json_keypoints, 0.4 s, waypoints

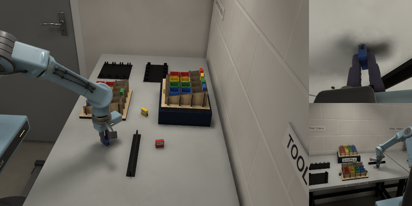R 572 14 32, 0 0 -100, 68 74 0, 11. Base. Camera 782 -785 731, -2 83 -55, 100 4 2
{"arm": {"points": [571.5, 13.7, 152.1, 561.5, 2.2, 32.1, 582.5, 25.1, 32.1]}, "base": [0.0, 0.0, 0.000]}

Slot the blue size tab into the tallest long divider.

{"arm": {"points": [576.3, 51.0, 198.2, 569.1, 44.6, 78.2, 584.9, 57.3, 78.3]}, "base": [0.0, 0.1, 0.000]}
